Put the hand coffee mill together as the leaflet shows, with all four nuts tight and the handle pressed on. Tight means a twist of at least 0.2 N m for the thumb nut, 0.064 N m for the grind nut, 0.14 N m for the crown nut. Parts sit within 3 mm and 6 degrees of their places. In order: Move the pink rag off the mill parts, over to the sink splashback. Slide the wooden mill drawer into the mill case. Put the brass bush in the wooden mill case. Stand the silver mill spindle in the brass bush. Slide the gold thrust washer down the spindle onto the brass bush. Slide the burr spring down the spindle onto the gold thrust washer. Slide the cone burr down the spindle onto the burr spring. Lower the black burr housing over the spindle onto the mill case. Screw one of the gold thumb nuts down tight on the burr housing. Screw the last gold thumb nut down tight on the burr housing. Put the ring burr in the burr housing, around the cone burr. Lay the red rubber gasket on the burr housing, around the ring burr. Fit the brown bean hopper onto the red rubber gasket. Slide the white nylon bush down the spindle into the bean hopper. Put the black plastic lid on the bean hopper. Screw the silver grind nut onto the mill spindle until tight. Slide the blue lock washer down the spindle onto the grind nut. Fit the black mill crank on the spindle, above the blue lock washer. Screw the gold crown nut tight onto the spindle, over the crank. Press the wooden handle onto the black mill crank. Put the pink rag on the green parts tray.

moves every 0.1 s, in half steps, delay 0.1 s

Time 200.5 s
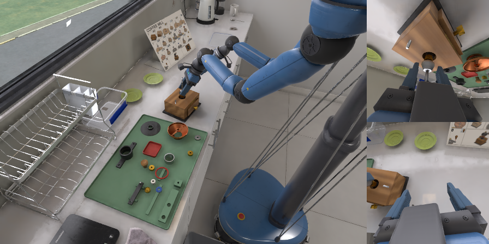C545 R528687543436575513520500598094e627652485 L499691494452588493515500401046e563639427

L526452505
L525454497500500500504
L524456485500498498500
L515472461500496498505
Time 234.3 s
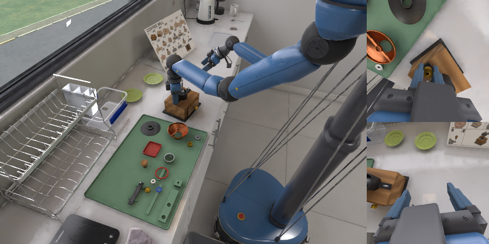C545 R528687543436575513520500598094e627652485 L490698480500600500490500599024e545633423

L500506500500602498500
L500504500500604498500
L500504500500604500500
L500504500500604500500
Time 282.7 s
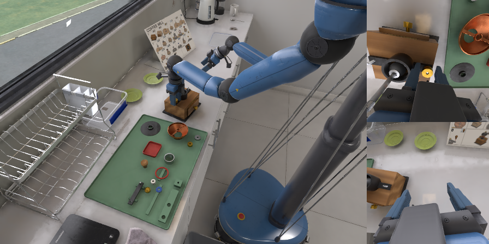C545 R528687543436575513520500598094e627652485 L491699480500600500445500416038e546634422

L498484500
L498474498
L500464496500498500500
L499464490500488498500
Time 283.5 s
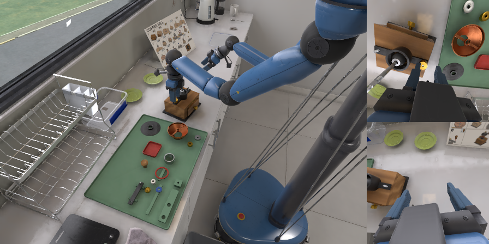C545 R528687543436575513520500598094e627652485 L490690475500600500463500407037e547637418

L496498469498462500500
L498500469498462500500
L499500472500462500500
L500502470500462500500
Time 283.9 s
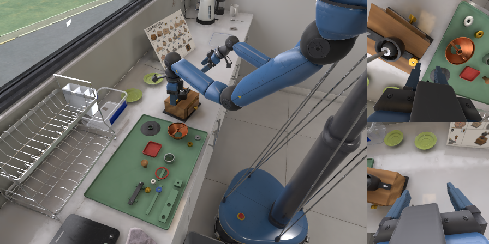C545 R528687543436575513520500598094e627652485 L489690469500600500488500401037e548639416

L502502470500462500500
L503502472500462500500
L505502472500462500500
L505504472500462500500
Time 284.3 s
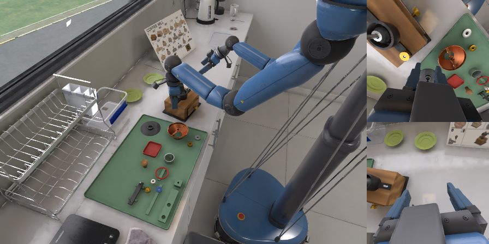C545 R528687543436575513520500598094e627652485 L490690463500600500517500402037e550642411

L507508473500462498500
L509508475500462498500
L509508473500462500500
L509508473500464500500
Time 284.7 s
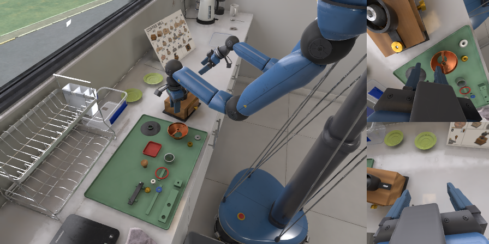C545 R528687543436575513520500598094e627652485 L491692457501600501545500411037e553644407

L511510473500464500500
L513510473500462500500
L514510471498462500500
L513510473498462500500
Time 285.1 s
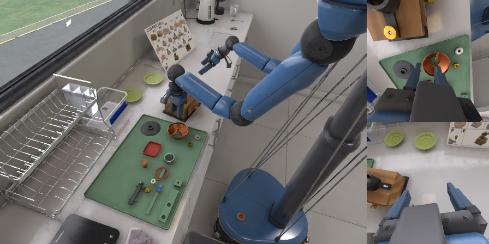C545 R528687543436575513520500598094e627652485 L494694451500600501571501430037e557648402

L513510473500462500500
L511508473500462500500
L511508473500462500500
L511510473500462500504
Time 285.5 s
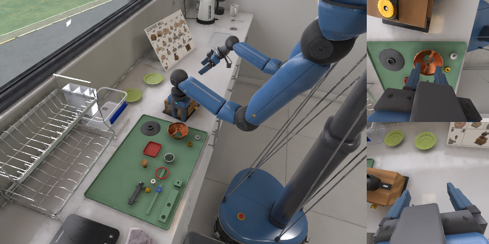C545 R528687543436575513520500598094e627652485 L496696446500600501587500450037e560649399

L511510473500462498500
L513512473500462498500
L515514476500462500500
L515514478500462500504
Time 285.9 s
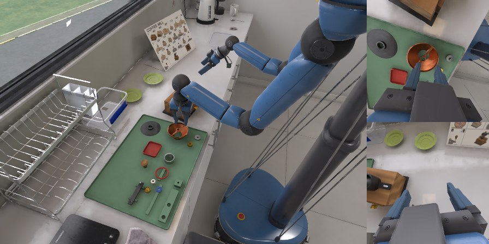C545 R528687543436575513520500598094e627652485 L499699439500600501598500481041e566652394

L515512476500464500497
L515514476498464500500
L515514478498462500500
L515514478500462500507
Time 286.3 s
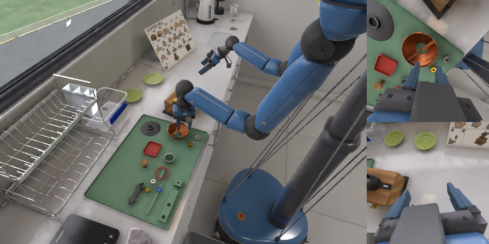C545 R528687543436575513520500598094e627652485 L502702434500600500600500510041e570653391

L515514478500462500500
L515516476500462500500
L515516478500462500500
L517516478500462500500
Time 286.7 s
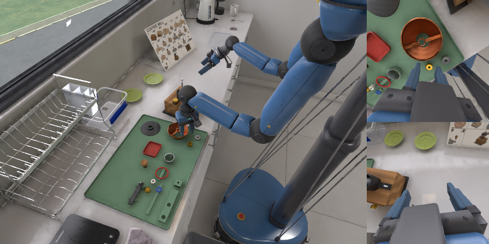C545 R528687543436575513520500598094e627652485 L505705429500600501594500535038e574654388

L517514480500462500500
L514518482500466500500
L512522483500470500500
L512522487500480500500
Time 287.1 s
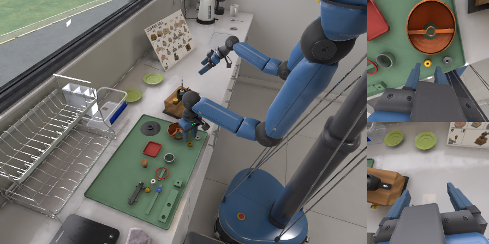C545 R528687543436575513520500598094e627652485 L508708425500600501580500560038e578655385

L505518495500492500500
L500512498
hold
hold
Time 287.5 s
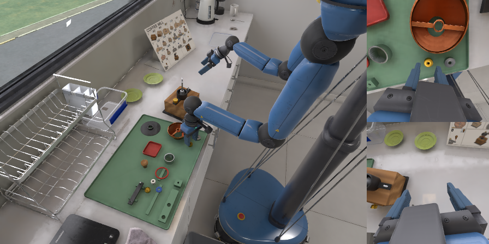C545 R528687543436575513520500598094e627652485 L510713423500600501574500567038e580655384

hold
L500504502
L500510504
L498516504
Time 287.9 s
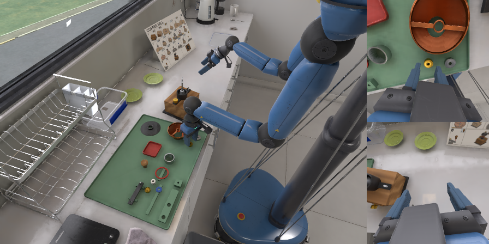C545 R528687543436575513520500598094e627652485 L510714424500600501574500567038e580655384

L498520504
L498522504
L498520504500500500503
L500516502
